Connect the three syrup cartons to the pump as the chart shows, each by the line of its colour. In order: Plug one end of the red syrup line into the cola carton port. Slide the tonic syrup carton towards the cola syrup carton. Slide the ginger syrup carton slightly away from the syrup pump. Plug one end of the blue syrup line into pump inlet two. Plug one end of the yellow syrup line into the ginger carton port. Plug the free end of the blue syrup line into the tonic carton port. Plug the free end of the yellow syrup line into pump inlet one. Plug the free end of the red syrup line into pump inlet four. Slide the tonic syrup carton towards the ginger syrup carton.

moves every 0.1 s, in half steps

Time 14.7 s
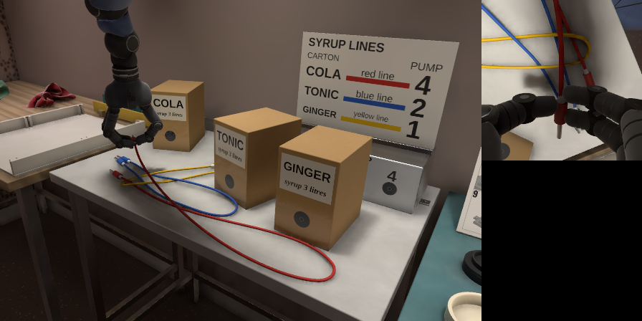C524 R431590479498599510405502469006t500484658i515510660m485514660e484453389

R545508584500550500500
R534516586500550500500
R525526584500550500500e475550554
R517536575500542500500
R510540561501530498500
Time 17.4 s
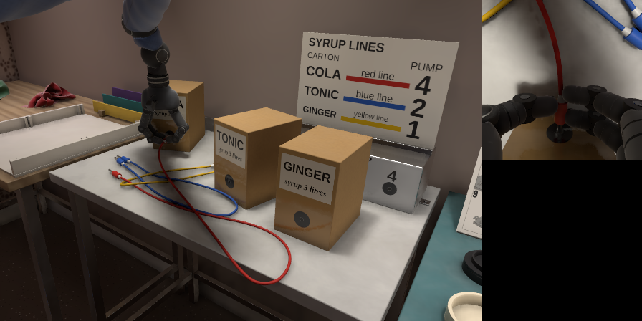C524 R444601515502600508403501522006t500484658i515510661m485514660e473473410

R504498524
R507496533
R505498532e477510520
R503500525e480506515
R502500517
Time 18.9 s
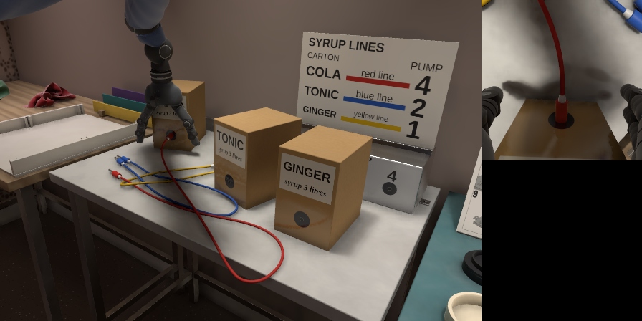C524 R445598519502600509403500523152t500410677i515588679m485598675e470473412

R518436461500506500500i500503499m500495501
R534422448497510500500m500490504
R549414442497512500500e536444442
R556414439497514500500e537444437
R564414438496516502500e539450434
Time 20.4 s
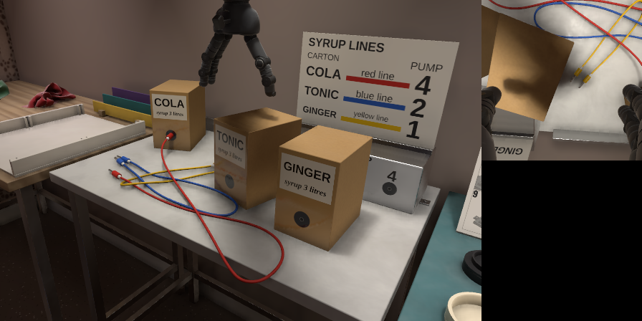C524 R500546470502600504418500558152t500409677i515589678m485589678e496440359

R570502443493536502500e508488468
R552520457496536502500e513506480
R532532472496532502500
R517534485497520500500
R507524495498510499500
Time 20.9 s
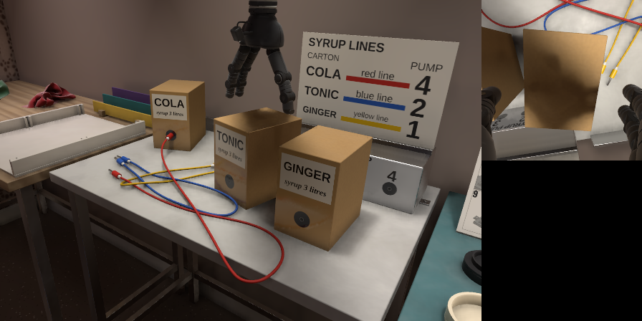C524 R511553461501600500436500577152t500409677i515589678m485589678e500441352

R497512498
R494502501500500500500
hold
R497498500
R497502500
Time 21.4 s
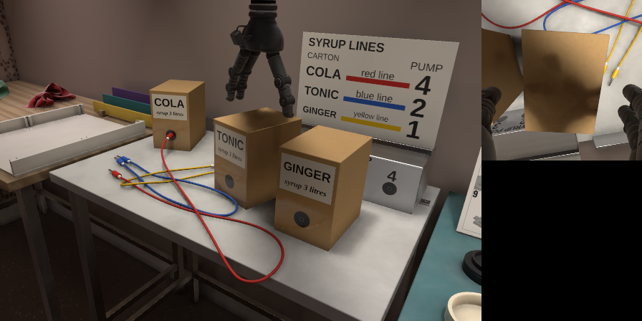C524 R511554460501600500437500578152t500409677i515589678m485589678e501443352

R497516500
R494532501
R494546501
R496554499e515530510
R497554498
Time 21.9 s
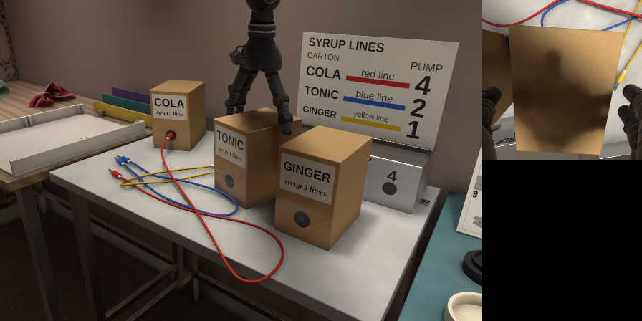C524 R511565460500600500437500577152t500409677i515589678m485589678e504448354

R496548499
R496540499
R498528499
R497512500
R497502500
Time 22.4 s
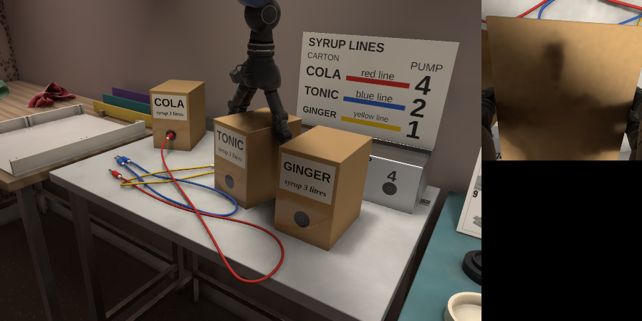C524 R511574460500600500437500577152t500409677i515589678m485589678e507453355

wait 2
Rt500505500i500495500m500495500
hold
Ri500495500
Rt500504500i500496500m500496500
Ri500495500m500496500
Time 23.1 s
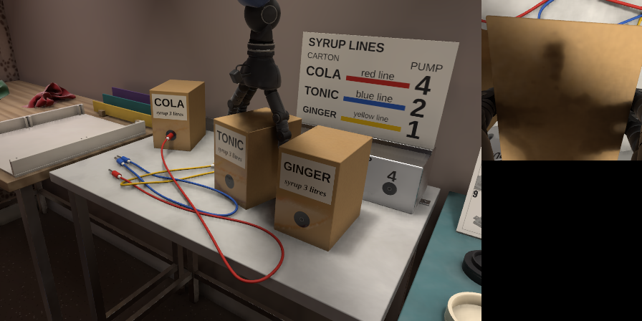C524 R511574460501600500437500577144t500416677i515582678m485582679e507453355

Rt500503500i500496500m500496500
Rt500503500i500496500m500496500
Rt500503500i500496500m500496500
Rt500503500i500496500m500496500
Rt500503500i500496500m500497500
Rt500503500i500496500m500497500
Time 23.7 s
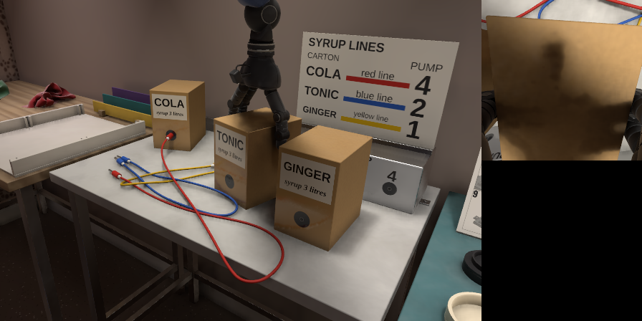C524 R511574460501600500437500577130t500422677i515574678m485575679e507453355

Rt500503500i500496500m500497500
Rt500503500i500496500m500497500
Rt500503500i500501500m500496500
Rt500503500
Rt500503500m500501500
Rt500503500
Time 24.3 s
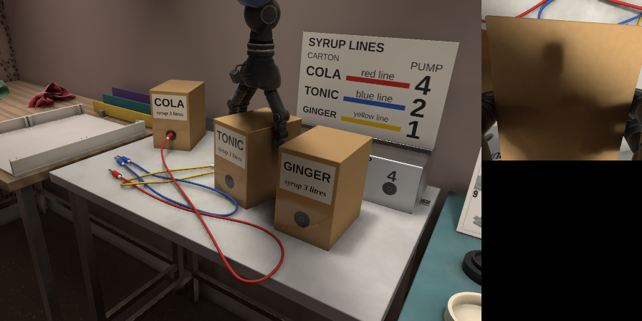C524 R511574460501600500437500577124t500426677i515573678m485572678e507453355

Ri500497500m500497500
Rt500510501i500490501m500488501
Rt500519502i500483502m500481502
Rt500521501i500483502m500481502
Rt500522501i500482502m500480502
Rm500481501
hold
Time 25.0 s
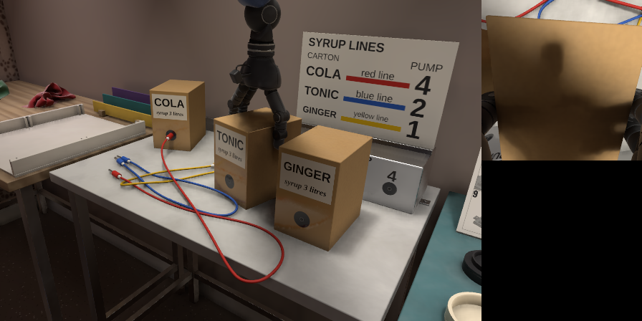C524 R511574460500600500437500577120t500429677i515571678m485571678e507453355

Rm500480501
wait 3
R497494500
R497490500
R495488503500494500500
R489488504500486500500
R484488508500474500500
R476488511498464499500
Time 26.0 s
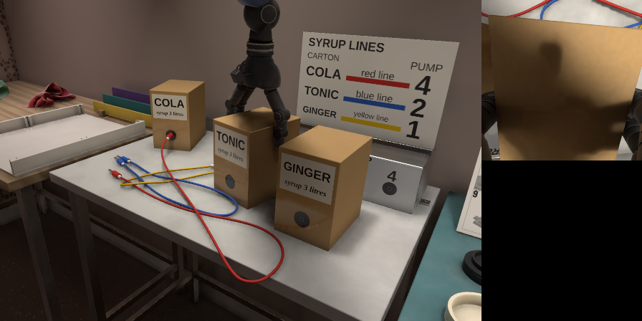C524 R510573461500600501429499570120t500429677i515571679m485570678e506453355

R473488512498458499500e480482522
R473488512498456499500e478480521
R474488510498456499500e478482521
R476488511500456497500e479484524
R480488515500462497500e480488525
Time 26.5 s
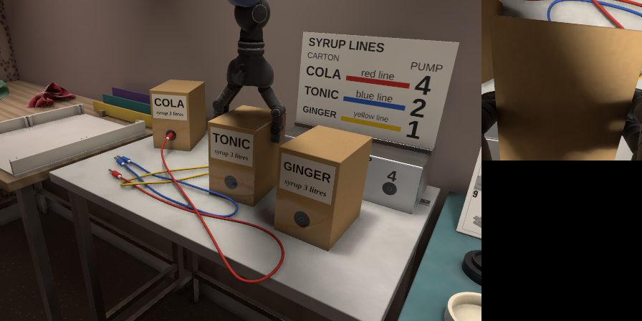C524 R505573464500600501410500543120t500429677i515571679m485570678e502449358

R484488520498468499500m500483501e479492529
R490490535498474499500e474498543
R500490558500478497500
R506490576500482497500
R511490583500484497500
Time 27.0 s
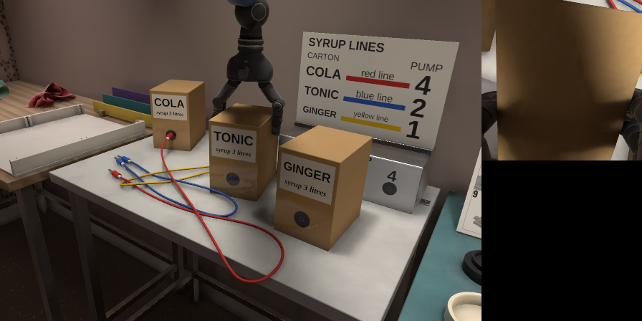C524 R505573473499600500404499529120t500428677i515571679m485569678e497449368

R511494586500486497500
R511496583500486497500
R511494580502488497500
R512494578502488497500
R510498574501496496500
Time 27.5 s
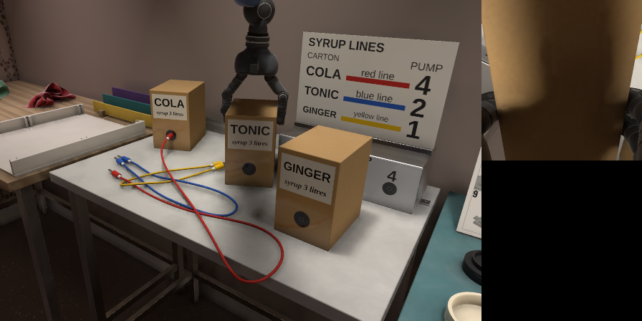C524 R510573492499600500402499518120t500428677i515569679m485571678e487455386

R507496569501512496500
R506494566502524497500
R510496564502532497500e469554565
R510494559501532496500e469558562
R507494552501530496500e463554560
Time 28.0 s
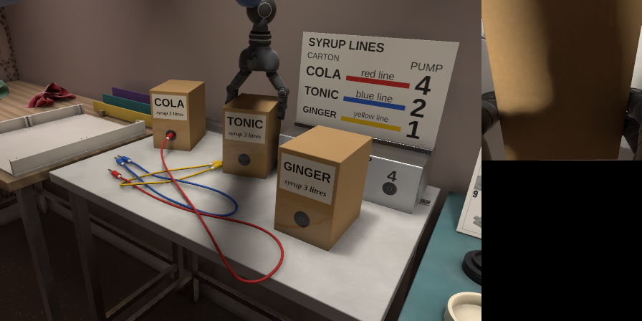C524 R513573508499600500408500539120t500429677i515570679m485572678e480465401

R506494543500526497500e458544553
R503494535501518498500
R500494526501512496500
R500494513501506496500
hold
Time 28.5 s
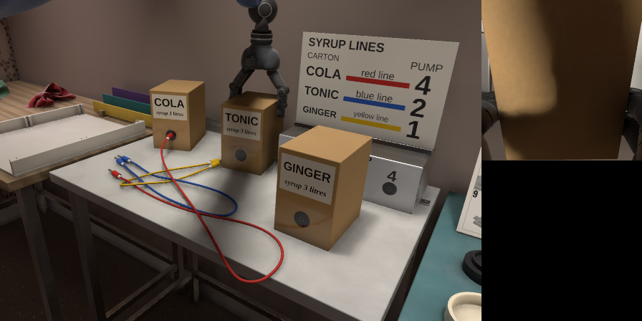C524 R514573513499600500413499549120t500429677i515570679m485572678e474471408

hold
hold
hold
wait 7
R506494515500504497500
R514494527500508497500
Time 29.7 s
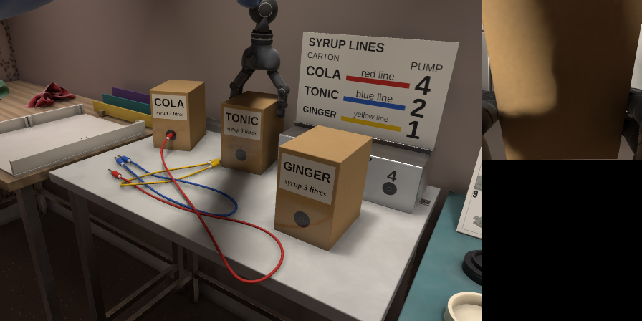C524 R514573515500600500413499550120t500429677i515570679m485572678e474472409

R523494536500508497500
R524494537500508497500e435558563
R521496532e447542547
R514496521500504497500e464524530
R508496512
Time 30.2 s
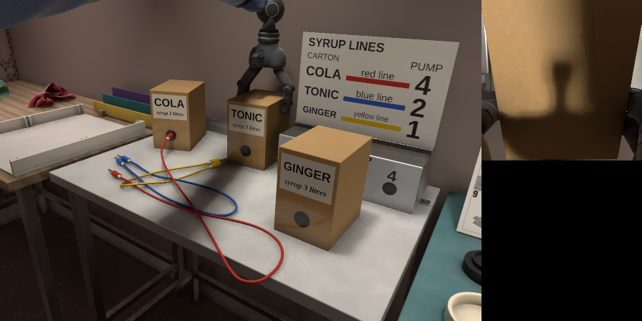C524 R519573521499600500416500554120t500429677i515570679m485572678e463480419

hold
hold
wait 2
R500498500t500511501i500492501m500490501
R500500500t500501500i500500501m500500501
R500498500t500498500i500501500m500501500
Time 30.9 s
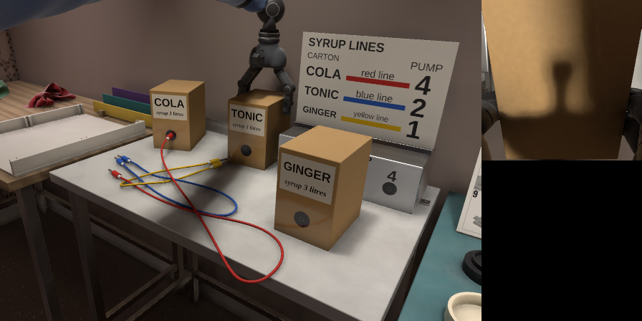C524 R520573522500600500416500554121t500428677i515571679m485573678e462480420

R498494499t500497500i500502500m500502500
R497482498t500496500i500503500m500503500
R498466496t500494500i500508500m500507500
R497452495501502498500t500489500i500512499m500510500
R495446493i500508499
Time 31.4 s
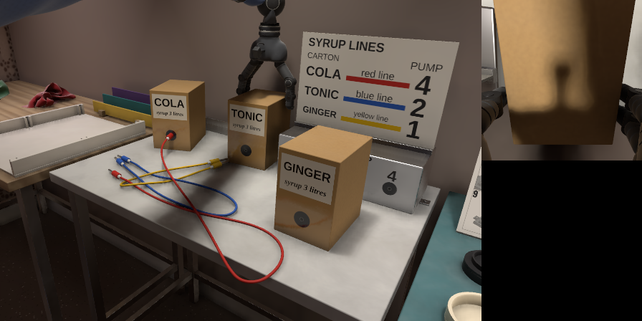C524 R520567522501600500416500555138t500420677i515580679m485581678e461477420

R495444493503500500500i500504499
R493448492t500498500
R489446491500500500500i500501500
R481444485497502500500
R473430466
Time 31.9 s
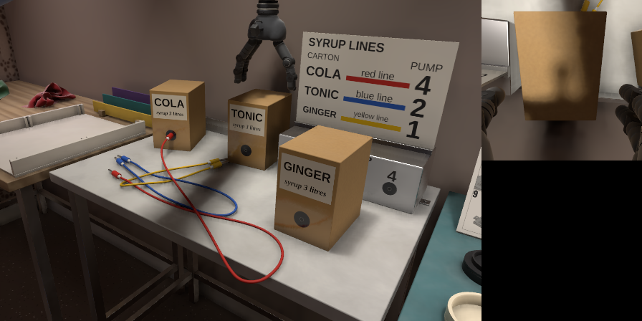C524 R518552521501600501417500555148t500414677i515584678m485585678e458468418

R472420442499504502500
R486428415e550406417
R500450400499504502500e563416402
R514464389
R522474382
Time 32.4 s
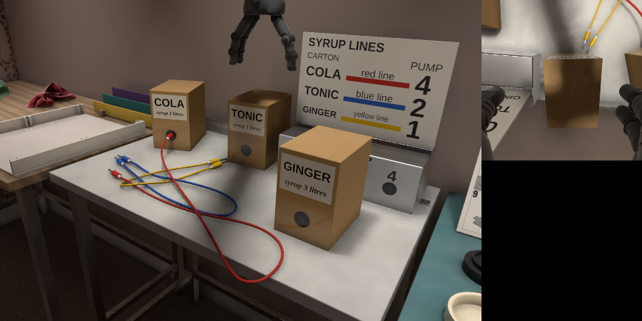C524 R515537499502600501418501557148t500414677i515585678m485585678e472443393

R531482377
R537488376499502502500
R540494376e562476393
R539494380e551478397
R539498383498502503500e546486401
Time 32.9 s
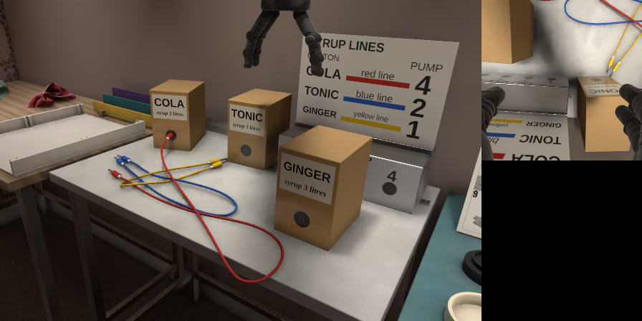C524 R524534470502600501419501558148t500414677i515585678m485585678e490432360

R541502384e541492403
R545510385e540498404
R548520388e539506409
R546534394498502499500e540514414
R539548403e539524421
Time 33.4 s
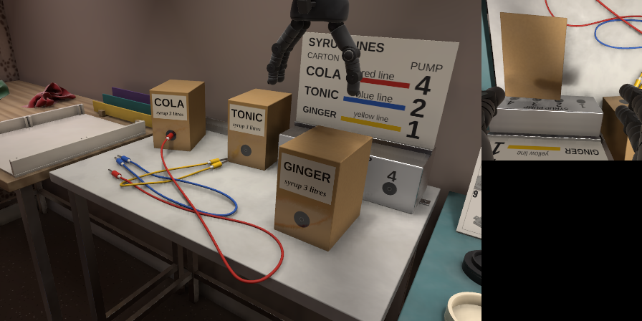C524 R538539436501600501419500559148t500414677i515585678m485585678e500431332

R531556422499502502500e536530439
R522560446499502502500
R512550472
R504536488
R500518497
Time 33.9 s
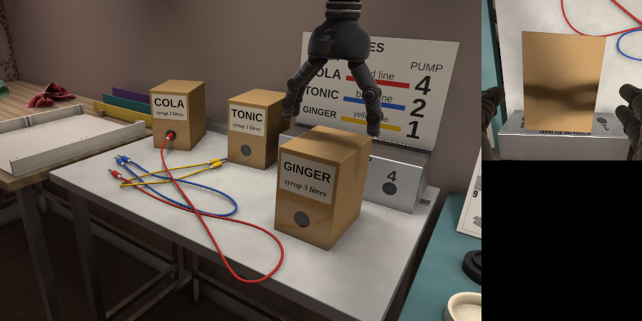C524 R544553423500600500420500560148t500414677i515585678m485585678e507438321

hold
R496498499
hold
hold
hold
R496496502
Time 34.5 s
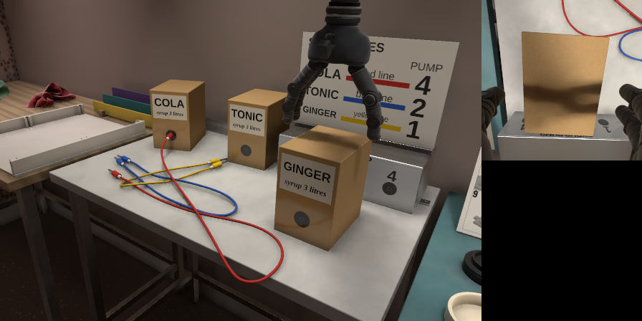C524 R544554423500600500420500560148t500414677i515585678m485585678e508439321

R495496503
hold
hold
hold
R499514502t500495500i500504500m500504500
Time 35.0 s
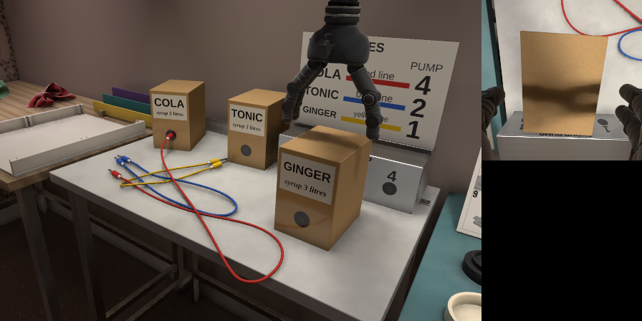C524 R544554423500600500420500560149t500414677i515585678m485585678e508439321

R500534503
R500548503e525542507
R499552502i500501500e534556502
R499552502
R497548500
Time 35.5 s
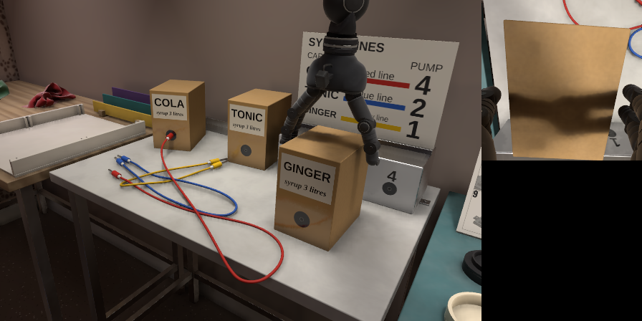C524 R544567424500600500420500560152t500409677i515589678m485589678e514448322

R494536501
R494524501
R497512500
hold
hold
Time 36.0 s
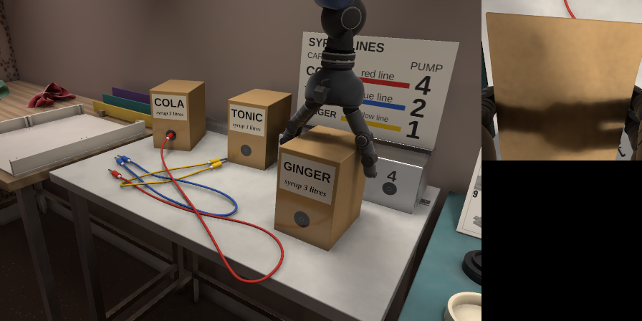C524 R544573424500600500420500560152t500409677i515589678m485589678e516452322

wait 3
Rt500505500i500495500m500494500
hold
Ri500495500m500494500
Rt500504500i500496500m500495500
Ri500495500m500494500
Rt500503500m500495500
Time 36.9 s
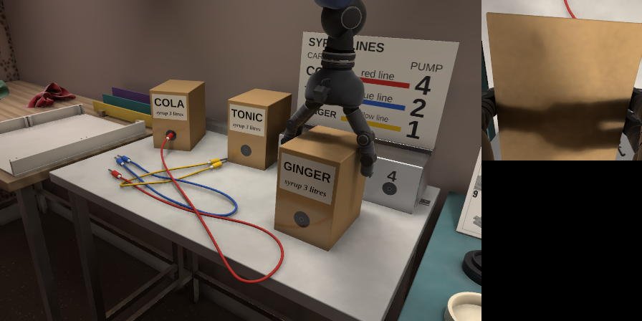C524 R544573424500600500420500560141t500416677i515581678m485579678e516452322

Rt500503500i500496500m500495500
Rt500503500i500496500m500495500
Rt500503500i500496500m500495500
Rt500503499i500496499m500495500
Rt500504499i500496499m500495500
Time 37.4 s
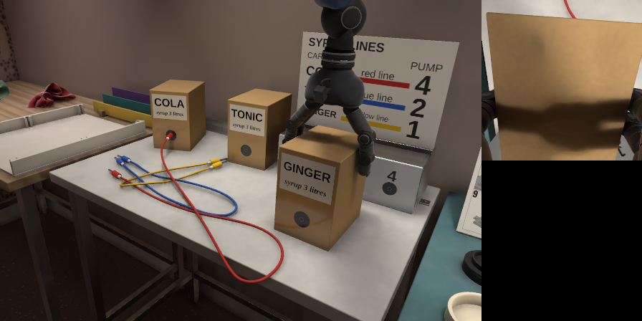C524 R544573424500600500420500560129t500422677i515573678m485572678e516452322

Rt500504500i500496500m500499500
Rt500504500i500494500
Rt500504500i500494500
Rt500504500i500499500
Rt500503501i500496501m500496501
Rt500511502i500489502m500489502
Rt500520502i500481502m500482502
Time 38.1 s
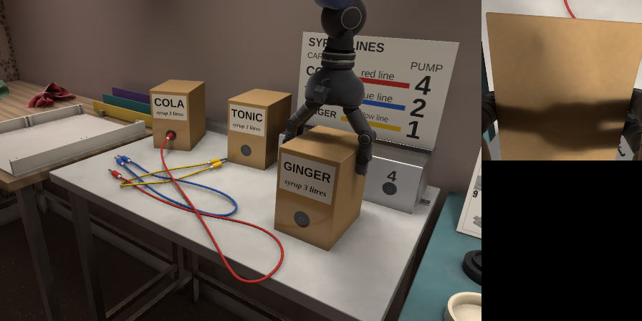C524 R544573424500600500420500560121t500427677i515570678m485571678e516452322

Rt500522501i500479501m500481501
Rt500522501i500479501m500480501
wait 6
R497494500
R497490500
R494488498500504497500
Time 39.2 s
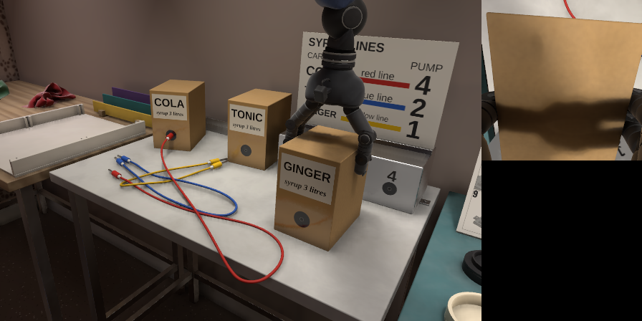C524 R544573424500600500420500560119t500428677i515570678m485570678e516452322

R493486492500510497500
R491486483498520499500
R487488474498528499500
R484488469498532499500
R481490469498532499500
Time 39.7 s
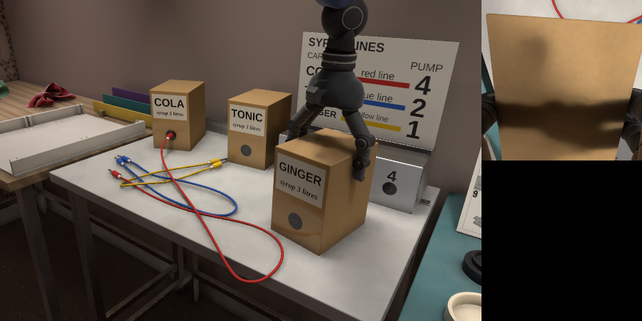C524 R543573419500600500434500575120t500428677i515570678m485570678e517453317

R481490472498530499500e505504478
R483490476498526499500e502502481
R485490480498520499500e503504487
R487490487498514499500e502504494
R491490493498510499500
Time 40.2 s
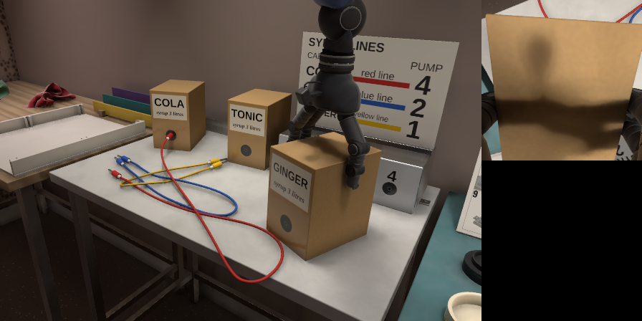C524 R541573414500600501448500585120t500428677i515570678m485570678e518454311

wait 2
R494490498
hold
Rt500511501i500490501m500490501
R494494498t500499500i500499500m500499500
Rt500498500i500501500m500502500
R494492498t500497500i500503500m500503500
R496484499t500497500i500503500m500503500
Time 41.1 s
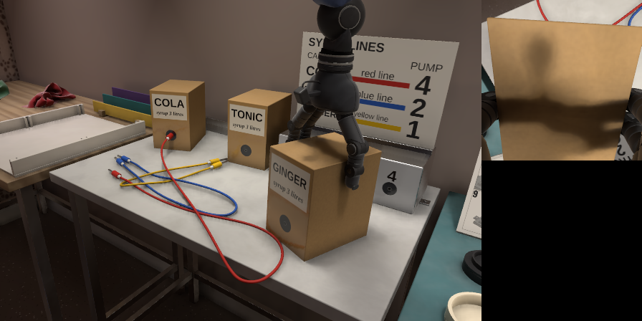C524 R540572413501600500449500586125t500425677i515572678m485573678e518454310

R497474500t500494500i500508500m500507500
R499460502t500489500i500511500m500511500
R498446503i500511500m500511500
R496438505t500493500e485472503
R496436502m500502500e482468504
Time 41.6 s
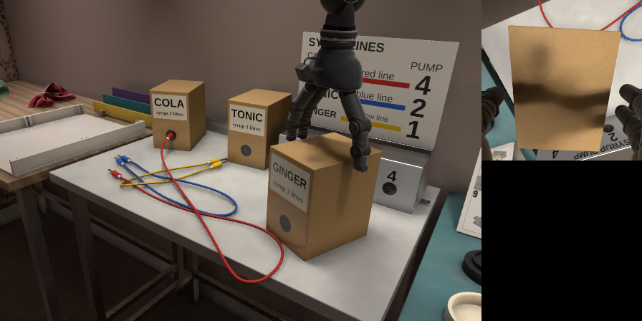C524 R541561414501600500449500586150t500413677i515585678m485586678e515448310

R496450502t500499500
R498474503
R499494502t500501500
hold
hold
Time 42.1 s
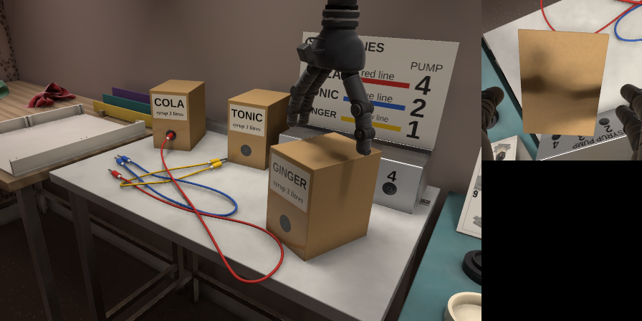C524 R541555414501600500449500586150t500413677i515586678m485586678e513445310

hold
hold
R496496499
R496496499
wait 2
R480498512500494500500t500508500i500491500m500492500
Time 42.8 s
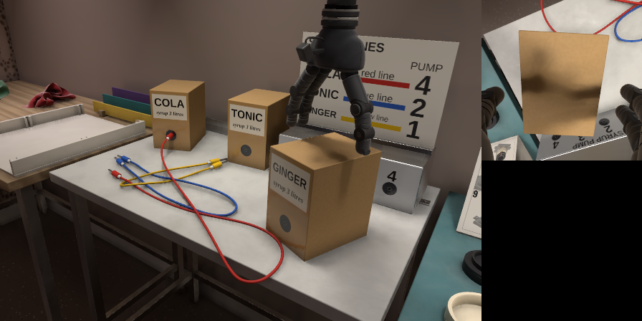C524 R540555414501600500449500586150t500413677i515586678m485586678e513445309

R460500525498486499500t500512500i500487500m500488500
R435504543498476496500t500511500i500488500m500489500
R417508554498470496500t500508500i500488500m500489500e489490550
R407508562500466497500t500505500i500488500m500489500e484488559
R406508563500464497500t500504500i500488500m500489500e484490562
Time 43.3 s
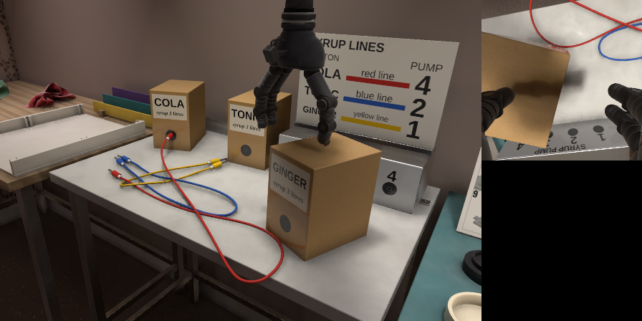C524 R524557425503600499431503573118t500427677i515567678m485569678e510442321

R405510562500462497500t500506500i500488500m500489500e486494563
R403512561501462496500t500508500i500488500m500489500e483496563
R402514563501462496500t500509500i500488500m500489500e479496568
R403514564500462497500t500509500i500488497m500489500e477498571
R405512565501464498500t500509500i500488492m500488496e476498573
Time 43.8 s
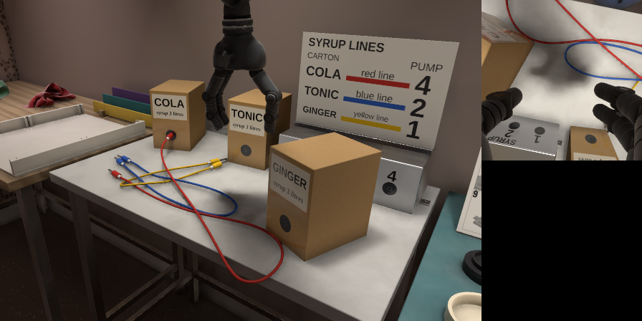C524 R501561441507600500412506547093t500437677i515551678m485554678e504439339

R408512565502464497500t500509500i500488487m500488491e474500569
R406512564502462497500t500509500i500488485m500488485e471500569
R405512562502462497500t500509499i500490490m500489486e467502571
R405510562502464497500t500511492i500497495m500491491e465500569
R404510559502464497500t500512487i500497499m500497496e464502568
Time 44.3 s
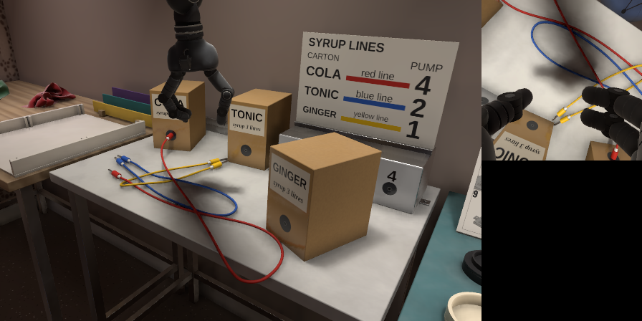C524 R474565460510599504401510512058t500453675i515532661m485533662e494437359

R400512559502464497500t500512483i500498499m500498498e462504567
R401516557504466498500t500510490i500499499m500498499e461508566
R402520555504466498500t500504502i500496499m500496499e462510564
R401522554504464498500t500495506i500499500m500499500e461512566
R402526553505462497500t500499498i500500501e459514565
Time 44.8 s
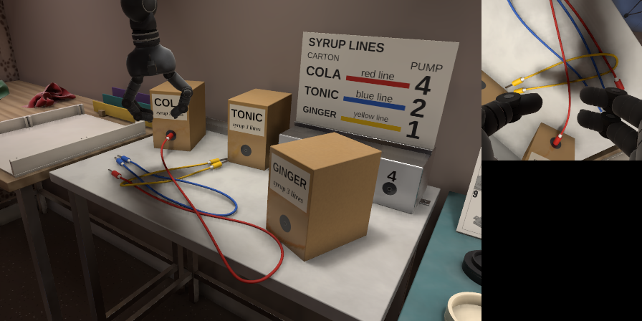C524 R449570476511599510403512479043t500464665i515529660m485529660e482438378

R403532551505462497500t500503494i500501500e457518563
R407538549504462498500t500505494i500501500e462524561
R414542547506460499500i500498499m500498499e464528558
R422552543506460499500t500502499i500501500m500501500
R429560538506464499500
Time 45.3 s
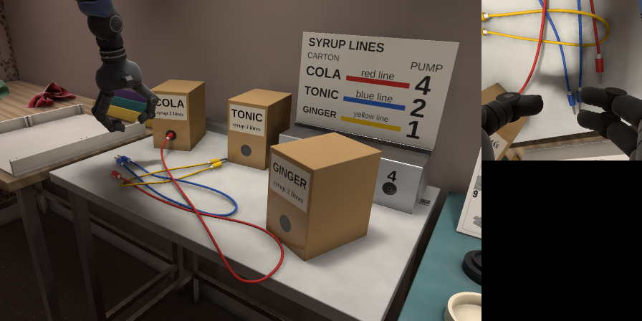C524 R425581489508598516417516446040t500467659i515529660m485529659e470444395

R442562531506472499500i500501500m500501501
R457556522503480500500
R474544513503488500500
R488530506503494500500e499520514
R497516500e501510506
